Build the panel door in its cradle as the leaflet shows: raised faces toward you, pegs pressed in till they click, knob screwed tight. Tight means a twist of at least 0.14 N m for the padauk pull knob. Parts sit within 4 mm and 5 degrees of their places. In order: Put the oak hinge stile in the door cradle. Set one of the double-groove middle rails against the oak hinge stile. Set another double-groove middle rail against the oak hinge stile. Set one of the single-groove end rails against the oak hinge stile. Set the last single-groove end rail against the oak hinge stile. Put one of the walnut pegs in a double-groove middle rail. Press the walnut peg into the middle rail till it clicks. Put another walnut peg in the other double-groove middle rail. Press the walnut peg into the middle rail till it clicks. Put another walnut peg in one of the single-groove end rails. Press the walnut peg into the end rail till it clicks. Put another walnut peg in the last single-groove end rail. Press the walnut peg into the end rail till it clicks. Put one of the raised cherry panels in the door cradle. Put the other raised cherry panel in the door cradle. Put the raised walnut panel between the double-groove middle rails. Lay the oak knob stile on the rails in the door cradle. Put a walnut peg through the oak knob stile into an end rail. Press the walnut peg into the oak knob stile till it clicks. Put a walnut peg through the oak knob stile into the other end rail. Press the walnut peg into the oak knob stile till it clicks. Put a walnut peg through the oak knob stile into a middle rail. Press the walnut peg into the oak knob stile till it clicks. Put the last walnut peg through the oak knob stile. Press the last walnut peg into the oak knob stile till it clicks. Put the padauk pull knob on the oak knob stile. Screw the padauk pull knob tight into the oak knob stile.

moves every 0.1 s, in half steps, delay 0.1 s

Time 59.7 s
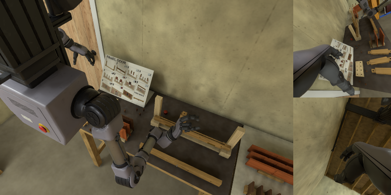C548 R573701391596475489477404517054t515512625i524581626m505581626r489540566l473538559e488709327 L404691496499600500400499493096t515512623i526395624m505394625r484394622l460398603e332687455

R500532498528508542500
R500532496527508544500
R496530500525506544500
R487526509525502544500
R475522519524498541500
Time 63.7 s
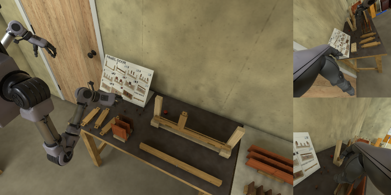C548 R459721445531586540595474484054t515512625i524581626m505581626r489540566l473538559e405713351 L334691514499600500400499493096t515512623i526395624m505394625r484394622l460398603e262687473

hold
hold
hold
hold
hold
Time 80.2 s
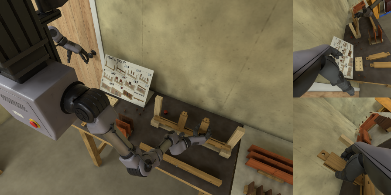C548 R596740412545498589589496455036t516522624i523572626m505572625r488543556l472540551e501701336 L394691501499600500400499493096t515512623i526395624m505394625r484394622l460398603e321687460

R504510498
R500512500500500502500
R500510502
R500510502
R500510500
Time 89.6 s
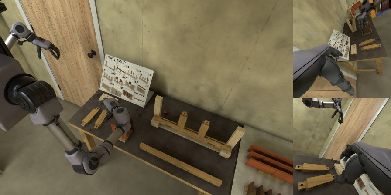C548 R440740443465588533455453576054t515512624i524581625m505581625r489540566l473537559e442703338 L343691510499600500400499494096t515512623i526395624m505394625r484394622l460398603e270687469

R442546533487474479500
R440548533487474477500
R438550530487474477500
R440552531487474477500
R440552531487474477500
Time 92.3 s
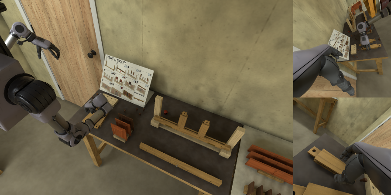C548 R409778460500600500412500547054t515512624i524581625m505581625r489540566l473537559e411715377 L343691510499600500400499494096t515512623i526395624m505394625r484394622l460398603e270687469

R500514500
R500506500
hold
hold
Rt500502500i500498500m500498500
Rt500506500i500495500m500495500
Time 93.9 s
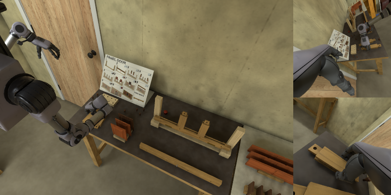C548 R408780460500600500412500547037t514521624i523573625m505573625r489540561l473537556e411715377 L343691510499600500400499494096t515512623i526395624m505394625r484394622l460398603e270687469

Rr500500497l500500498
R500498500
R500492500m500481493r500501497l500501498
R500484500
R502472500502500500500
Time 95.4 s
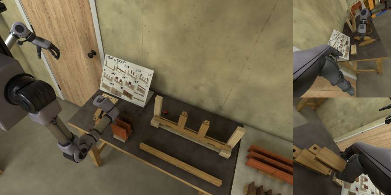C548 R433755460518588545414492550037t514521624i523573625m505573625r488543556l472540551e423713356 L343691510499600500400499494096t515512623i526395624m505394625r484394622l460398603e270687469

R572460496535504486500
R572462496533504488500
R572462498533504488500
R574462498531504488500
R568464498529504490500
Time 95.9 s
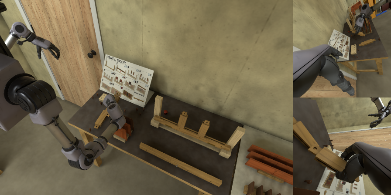C548 R454744460528567569414486549037t514521624i523573625m505573625r488543556l472540551e435708344 L343691510499600500400499494096t515512623i526395624m505394625r484394622l460398603e270687469

R562468500525504491500
R548474501521504491500
R534480502514502493500
R520488499508502496500
R510494501504502498500
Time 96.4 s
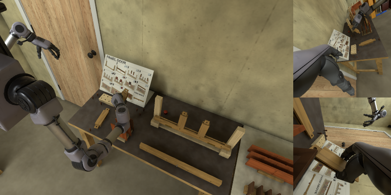C548 R468736460534551579414482548037t514521624i523573625m505573625r488543556l472540551e440705341 L343691510499600500400499494096t515512623i526395624m505394625r484394622l460398603e270687469

hold
hold
hold
B500498500
B500491500
B500478501
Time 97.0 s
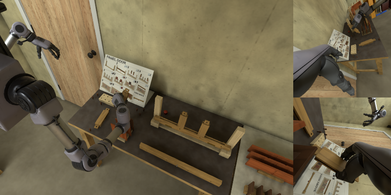C548 R469735460535549580414482548037t514521624i523573625m505573625r488543556l472540551e441705341 L343691510499600500400499494096t515512623i526395624m505394625r484394622l460398603e271687468

B500463501
B500450501
B500445501
B500445502
B500449502
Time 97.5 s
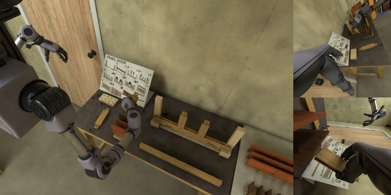C548 R487735451535549580414482548037t514521624i523573625m505573625r488543556l472540551e459705332 L361691501499600500400499493096t515512623i526395624m505394625r484394622l460398603e289687459

B500457501
R500500500 B500472501
B500488501
hold
hold
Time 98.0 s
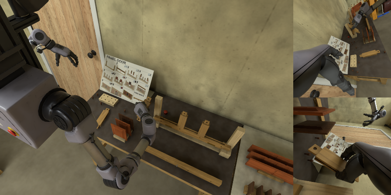C548 R505735443534550580414482547037t514521624i523573625m505573625r488543556l472540551e477705324 L378691492499600500400499493096t515512623i526395624m505394625r484394622l460398603e306687450

hold
hold
hold
R506500494
R517498489502500500500
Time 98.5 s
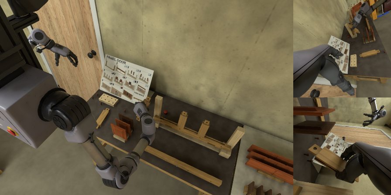C548 R504735443534549580414482548037t514521624i523573625m505573625r488543556l472540551e477705324 L378691492499600500400499493096t515512623i526395624m505394625r484394622l460398603e305687451

R535496476504502498500
R552496467504502496500
R566496466508502496500
R574494472514502495500
R573494484523504491500
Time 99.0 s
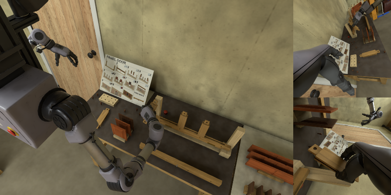C548 R517734436536544582414481547037t514521624i523573625m505573625r488543556l472540551e482700320 L378691492499600500400499493096t515512623i526395624m505394625r484394622l460398603e305687450

R568494496531504488500
R564494508535506488500
R563494516537506486500
R553500517533504488500
R543506517529504490500
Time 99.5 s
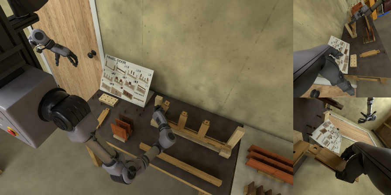C548 R535731436542514590413477544037t514521624i523573625m505573625r488543556l472540551e485702328 L378691492499600500400499493096t515512623i526395624m505394625r484394622l460398603e305687450

R523512513520504493500
R509518511512504495500
R500518506
R496512504
hold
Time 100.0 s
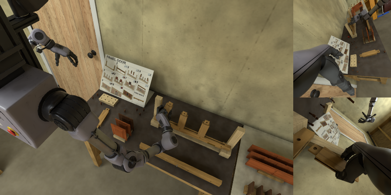C548 R540735439544500590413476543037t514521624i523573625m505573625r488543556l472540551e484705342 L378691492499600500400499493096t515512623i526395624m505394625r484394622l460398603e305687450

R500502502
hold
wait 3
R500498500t506536487
R498498500
hold
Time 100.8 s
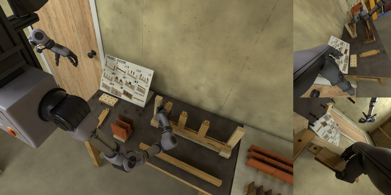C548 R539735439544500590413476543037t515521624i523573625m505573625r488543556l472540551e484705342 L378691492499600500400499493096t515512623i526395624m505394625r484394622l460398603e305687450

hold
hold
hold
R500504502500498498500
R502506502498496498500t503536487
R502508502498496496500
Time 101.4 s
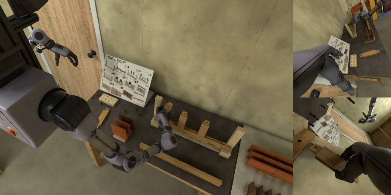C548 R539736439543500590412476542037t516521624i523573625m505573625r488543556l472540551e484705343 L378691492499600500400499493096t515512623i526395624m505394625r484394622l460398603e305687450

R502510500498498496500
R500510500
R500508500
R502508500
R504504500
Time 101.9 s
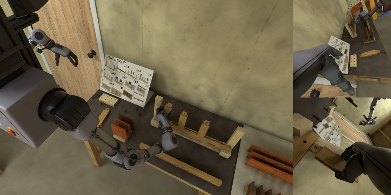C548 R540738439542500591411479541037t516521624i523573625m505573625r488543556l472540551e485705346 L378691492499600500400499493096t515512623i526395624m505394625r484394622l460398603e305687450

R506502498
R504500496498500498500
R500500498498500496500t502536487
R496500502496500494500
R494500504495500490500
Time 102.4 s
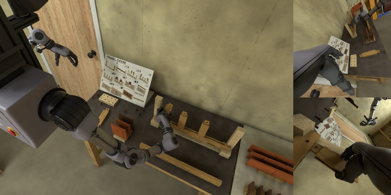C548 R540738439542500591411481541037t516521624i523573625m505573625r488543556l472540551e485705345 L378691492499600500400499493096t515512623i526395624m505394625r484394622l460398603e305687450

R492500504495500488500
R492500504495500490500
R492500504495500490500
R492500504495500488500
R492500504495500488500
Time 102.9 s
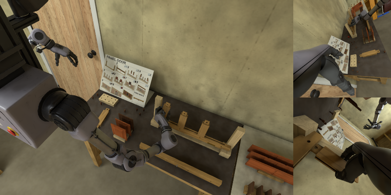C548 R538739440542500591410490542037t516521624i523573625m505573625r488543556l472540551e484705342 L378691492499600500400499493096t515512623i526395624m505394625r484394622l460398603e305687450

R492502504495500490500
R494504504496500492500
R494506504496500494500
R494506504496500494500
R494508502498500494500
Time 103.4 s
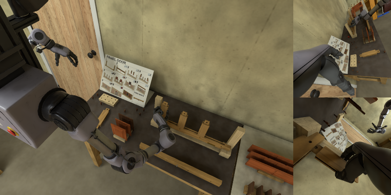C548 R535740442543501591409500543037t516521624i523573625m505573625r488543556l472540551e483705341 L378691492499600500400499493096t515512623i526395624m505394625r484394622l460398603e305687450

R496508502498500496500
R498508502
R500510502
R500510500
R500510500
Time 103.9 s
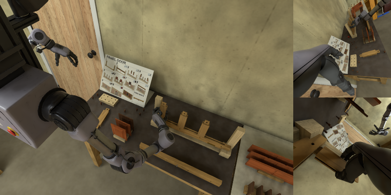C548 R535742442543501590410502543037t515521624i523573625m505573625r488543556l472540551e482706342 L378691492499600500400499493096t515512623i526395624m505394625r484394622l460398603e305687450

R500510500
R498510500
R500506500
R500504500
hold
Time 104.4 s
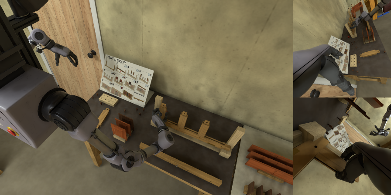C548 R534744442543501591410502543037t515521624i523573625m505573625r488543556l472540551e482706343 L378691492499600500400499493096t515512623i526395624m505394625r484394622l460398603e305687450

hold
Rt501519495i499490498m500490497
Rt501500500i500499500m500499500
Rt500499500i500501500m500501500
hold
Rt500501500i500501500m500501500
Rt500501500i500501500m500501500
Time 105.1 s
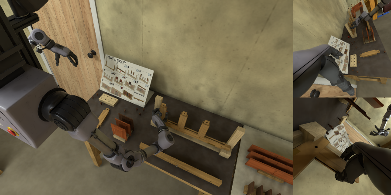C548 R534745442543501590410502543042t514518624i523575625m505575626r488543556l472540551e482706343 L378691492499600500400499493096t515512623i526395624m505394625r484394622l460398603e305687450

Rt500496500i500505500m500505500r500500501
Rt501492500i501508500m500507500r500498505l500499504
Rt501493500i501506500r500499505
Rt500497500i500502500m500502500r500499505l500499505
Rr500499505l500499505
Rt500501500r500499505
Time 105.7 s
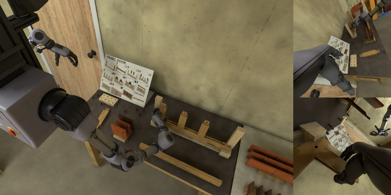C548 R534745442543501590410503543055t515511624i524582625m505581626r488541561l473539555e482706343 L378691492499600500400499493096t515512623i526395624m505394625r484394622l460398603e305687450

R500500498t500501500l500499503
R496500492r500500502
R493498482
R488496469502500500500
R490486459506500502500
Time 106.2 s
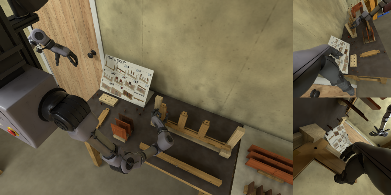C548 R533744439543501590410502543054t515512624i524581625m505581626r489540566l473538559e481706341 L378691492499600500400499493096t515512623i526395624m505394625r484394622l460398603e305687450

R499472456510502507500
R513454455515504509500
R527436457521506509500
R534426462527508512500
R538422464529508514500
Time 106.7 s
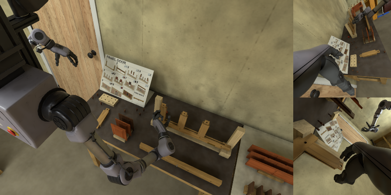C548 R537730426547490588412488545054t515512624i524581625m505581626r489540566l473538559e482702326 L378691492499600500400499493096t515512623i526395624m505394625r484394622l460398603e305687450

R536426466533510516500
R532436472535512516500
R525446479539516518500
R521454489543518521500
R516460495547520523500
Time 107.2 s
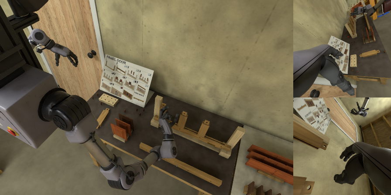C548 R545714419558473577420462546054t515512624i524581625m505581626r489540566l473538559e483701322 L378691492499600500400499493096t515512623i526395624m505394625r484394622l460398603e305687450

R514464497547520523500
R512466497547522523500
R512464497545522523500
R514464499543522525500
R514464499541522526500
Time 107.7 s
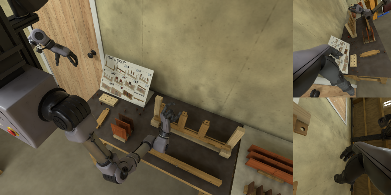C548 R550703417577460550440428536054t515512624i524581625m505581626r489540566l473538559e476707330 L378691492499600500400499493096t515512623i526395624m505394625r484394622l460398603e305687450

R512464499541524526500
R512462499538524528500
R512464499535522526500
R512468499531520522500
R508476498523516517500
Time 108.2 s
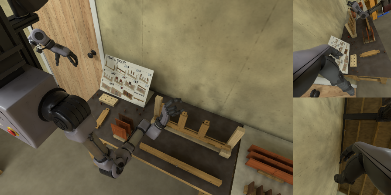C548 R554694415593469519466407516054t515512624i524581625m505581626r489540566l473538559e470710338 L378691492499600500400499493096t515512623i526395624m505394625r484394622l460398603e305687450

R506484500515510513500
R502492500508506506500
R500496500
hold
hold
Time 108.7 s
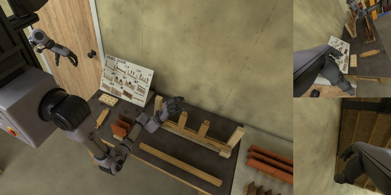C548 R555691415596475509474404508054t515512624i524581625m505581626r489540566l473538559e469711341 L378691492499600500400499493096t515512623i526395624m505394625r484394622l460398603e305687450

B500501501
B496503508
B490506522
B483510539
B477514552
B471516562
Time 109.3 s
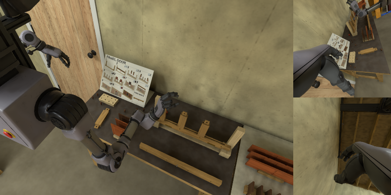C548 R546691425595475517474404506054t515512624i524581625m505581626r489540566l473538559e466711344 L362691488499600500401499484096t515512623i526395624m505394625r484394622l460398603e296687443

B468517568
B468517569
B470517567
B473515559
B477513551
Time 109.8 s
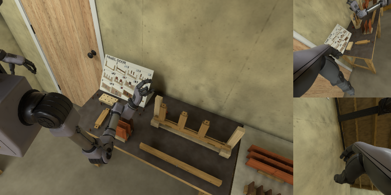C548 R507691452587475542473404499054t515512624i524581625m505581626r489540566l473538559e452711353 L314691463500600500409500458096t515512623i526395624m505394625r484394622l460398603e261687398

B483510538
B491506521
hold
hold
hold
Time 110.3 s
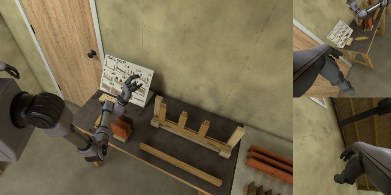C548 R496691458584475549473404497054t515512624i524581625m505581626r489540566l473538559e448711355 L302691454499600500413499451096t515512623i526395624m505394625r484394622l460398603e254687385

hold
hold
hold
R494506500502502504500
R488512501503506510500
R478522503507510520500
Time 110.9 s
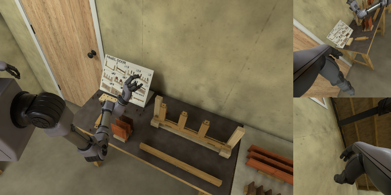C548 R495691458584476548474403497054t515512624i524581625m505581626r489540566l473538559e447712355 L302691454499600500412499452096t515512623i526395624m505394625r484394622l460398603e254687386

R468530502508516529500
R460540502510520537500
R456546503513522543500
R454548503513522545500
R456546503509522545500
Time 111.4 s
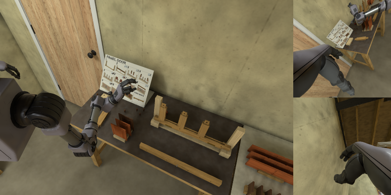C548 R485703458595502531506401488054t515512624i524581625m505581626r489540566l473538559e426714365 L302691454499600500412499452096t515512623i526395624m505394625r484394622l460398603e254687386

R456548503507520549500
R454546503505520548500
R456546503503518546500
R458546504503518548500
R460544504503516548500
